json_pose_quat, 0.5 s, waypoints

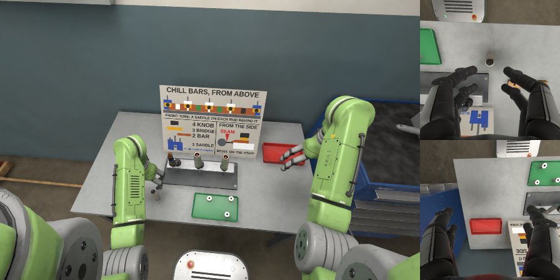R 438 -291 1042, 0 0 -100, 0 100 0, 126, tips 18 -74 147, 18 74 147, -18 74 147, -18 -74 147. L 390 272 889, 0 0 -100, 0 100 0, 46, tips 18 31 146, 18 -31 146, -18 -31 146, -18 31 147. Base. Head 5 55. Camera 104 6 1632, 57 5 -82, 9 -100 0
{"right": {"position": [0.438, -0.291, 1.042], "rotation": [0.001, 0.000, -1.000, 0.000], "gripper": 0.126, "thumb": [0.018, -0.074, 0.147], "index": [0.018, 0.074, 0.147], "middle": [-0.018, 0.074, 0.147], "ring": [-0.018, -0.074, 0.147]}, "left": {"position": [0.390, 0.272, 0.889], "rotation": [0.001, -0.002, 1.000, 0.000], "gripper": 0.046, "thumb": [0.018, 0.031, 0.146], "index": [0.018, -0.031, 0.146], "middle": [-0.018, -0.031, 0.146], "ring": [-0.018, 0.031, 0.147]}, "base": [0.000, 0.000, 0.000], "head": [0.087, 0.960]}

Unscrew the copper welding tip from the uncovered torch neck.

{"right": {"position": [0.439, -0.291, 1.042]}, "left": {"position": [0.448, 0.253, 1.013], "rotation": [0.000, -0.002, 1.000, 0.000], "gripper": 0.045, "thumb": [0.019, 0.031, 0.146], "ring": [-0.018, 0.031, 0.146]}, "head": [0.089, 0.960]}
